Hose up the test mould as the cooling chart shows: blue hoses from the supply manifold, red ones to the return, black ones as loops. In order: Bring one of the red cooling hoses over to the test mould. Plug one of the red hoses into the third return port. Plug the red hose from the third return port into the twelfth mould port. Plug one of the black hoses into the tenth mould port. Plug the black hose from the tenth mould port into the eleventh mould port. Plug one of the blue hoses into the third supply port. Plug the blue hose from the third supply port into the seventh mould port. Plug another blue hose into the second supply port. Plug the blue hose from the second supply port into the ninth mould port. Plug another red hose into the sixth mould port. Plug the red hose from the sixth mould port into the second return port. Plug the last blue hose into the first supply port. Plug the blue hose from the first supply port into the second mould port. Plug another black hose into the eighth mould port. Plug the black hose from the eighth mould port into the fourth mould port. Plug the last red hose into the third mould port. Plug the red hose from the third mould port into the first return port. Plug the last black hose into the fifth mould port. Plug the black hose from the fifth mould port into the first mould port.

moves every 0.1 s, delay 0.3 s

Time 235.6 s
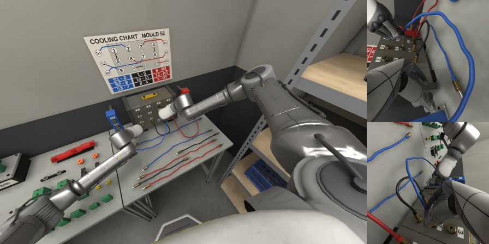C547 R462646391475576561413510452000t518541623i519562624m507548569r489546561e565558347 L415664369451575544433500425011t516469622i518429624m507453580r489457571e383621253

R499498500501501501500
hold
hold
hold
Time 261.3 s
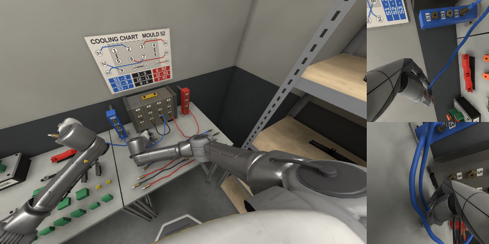C547 R443677368550581530452497588000t518540622i519562623m507547575r489544567e518616316 L361612326412547489515503401000t518461623i519439624m507452569r489454561e373620238

R494482499500499501500r500501498 L510506503500508497500
R492479498501498500500m500501498r500501499 L512508503500509497500
R489478496501496500500 L512508504500510497500
R488478494501495499500 L512509504500510496500
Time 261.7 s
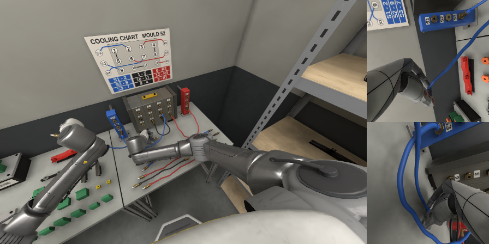C547 R442675368550581530452497588000t518540622i519563624m507547571r489544563e517616316 L363614327413549492510503401000t518461623i519439624m507452569r489454561e373621237

R490480494501494499500 L511509504499510496500t501493498i501506497
R491482495501492499500 L512509504500510496500t501494498
R495483496502490500500 L513509504500511496500t501493498
R498482498502489500500e510491512 L513509504500511496500t501494498
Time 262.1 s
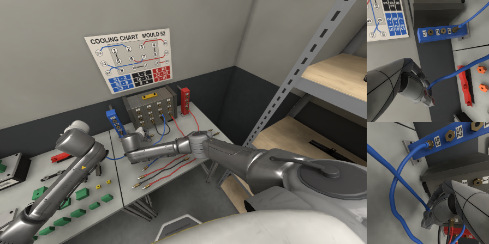C547 R437666366548581534447496584000t518540622i519563624m507548570r489545562e516613318 L367618329415553504497502400000t518461623i519439624m507452569r489454561e373622233

R501482499502488499500 L512509505500510496500t501493497i501507497m500500499
R502483499502488499500t501507498i501494498r499501499 L511509505500510496500t501492497i501508496r500499499
R503484499502487499500t501505498i500495498 L511509505499510496500t501491497i501509496m500499499
R503483500502487500500 L512508505499510496500t501490496i501510495
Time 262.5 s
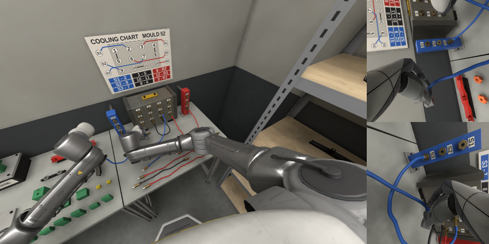C547 R434659366543579543435494576000t518540622i519563624m507548570r489545562e519611322 L372623332420557516482502402000t518461623i520439624m507452569r489454561e372622229

R502484500502486500500t501506497i501494497m500500499 L513508506499511496500t501488496i502511495
R503486500503487500500t501506498i501495498 L514508507499511497500t501488495i502511494
R504488500503487499500 L514508507499510497500t501488495
R505490501502487499500e518488512 L514509506498510497500t501489496i502510495m500500499
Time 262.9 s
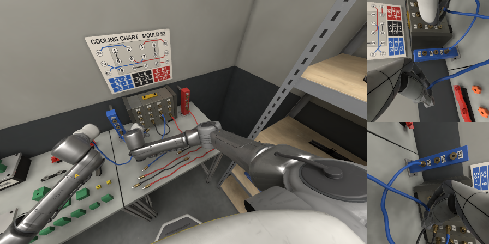C547 R434653366535578553422493562000t518540622i519563624m507548570r488546561e526608327 L376627335426562526469502405000t518461623i519440624m507451568r489453560e371622226

R505492503502486499500 L514509507498510497500t501488496i502511495
R506494504502487500500 L514508507498510497500t501489496i502510495
R507495504502487500500t501507497i501494497 L514508507499510497500t501488495i502511494
R508495504502487500500t501508497i501493497r500500499 L514509507499511496500t501487495i502512494
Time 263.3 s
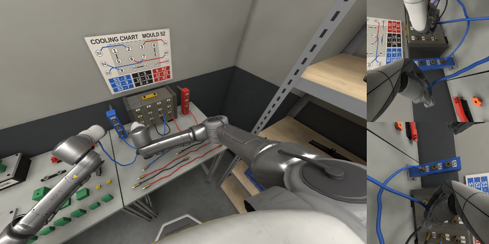C547 R435648366525575561411492546000t518540622i519563624m507548569r488546561e533604331 L382631338433565535455502411000t518461623i519440624m507451568r489453560e370621225

R508495505503486499500t501507497i501494497m500500499 L514509507498511496500t501489496i502510495
R507495505503486499500t501508497i501493497 L513508507498510497500t501488495i502511494
R507495505502487500500t501509497i501492497e519486508 L513508507498510497500t501488495i502512494
R507496505502487500500t501510496i501491496 L513509507498510497500t501488495
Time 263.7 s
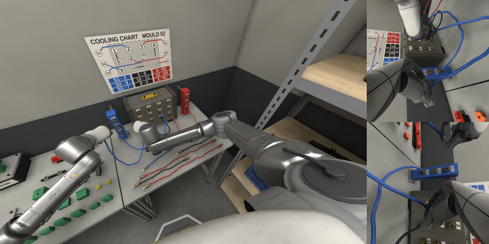C547 R437646368513572568404492528000t518540622i519562624m507548569r488546561e542600335 L387636342442569542443502418000t518460623i519440624m507451567r489453560e368619225

R508496506502487500500t501511496i502489495 L513508508498510497500t501487495
R508497506502486500500t501511496 L513508509499510497500
R508498507502486500500t501511496 L512508510499511498500
R508499507501486500500t501511496 L511508511499511498500
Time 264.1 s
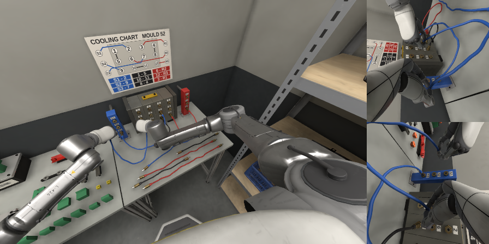C547 R439645370501569572401492509000t518540622i519562624m507548568r488546560e550595338 L392640345451573548432502427000t518460623i519440624m507451567r489453560e366616227

R508499508501487501500 L511508512498510498500
R508499508501487501500 L510508512498509499500
R506500507501488500500 L509506511499508499500
R505499507501490500500 L507504510500508499500
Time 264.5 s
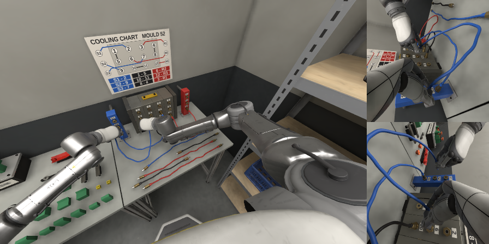C547 R441644373487568572401492489000t518540622i519562624m507548568r488546560e557591340 L397644350460575553422503438000t518460623i519440624m507451567r489453560e364613230

R504499505500492501500t501510497i502491496 L505504507499506499500
R504499502500494501500t501508497i502492496 L503502504499504499500
Rt501505498i501495498 Lt501489496i502510495
Rm500500501 L501499499t501493497i502507497
